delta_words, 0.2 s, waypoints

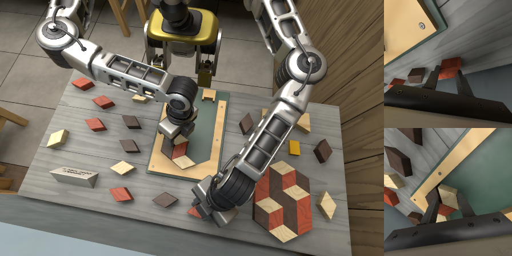R -62 589 189, -15 97 -17, 63 23 74, 45. L 11 609 -20, -33 91 -24, 60 0 -80, 37. Base. Camera 641, -2 94 35, 100 2 0

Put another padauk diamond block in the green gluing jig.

R left 2 near 3 tipaway 0 close 1 L up 3 close 10 B500500500
